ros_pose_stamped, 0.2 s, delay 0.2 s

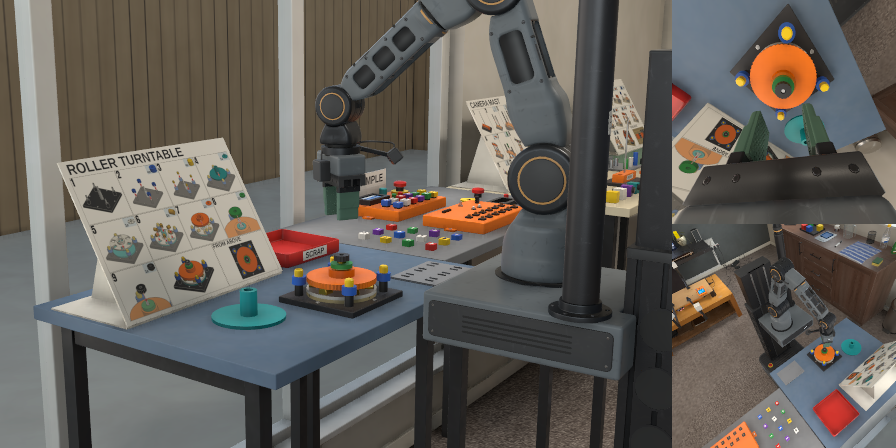R 418 65 167, -1 -1 -100, -85 53 1, 44. Base. Camera -470 1409 496, 54 -81 -22, -83 -56 0
pose: {position: {x: 0.4182, y: 0.0652, z: 0.1673}, orientation: {x: 0.485, y: -0.875, z: 0.000, w: 0.006}}
gripper: {position: 0.0436}
base: {forward: 0.0000, left: 0.0000, turn_left: 0.000}

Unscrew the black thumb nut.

pose: {position: {x: 0.4177, y: 0.0642, z: 0.1276}, orientation: {x: 0.221, y: -0.975, z: -0.001, w: 0.003}}
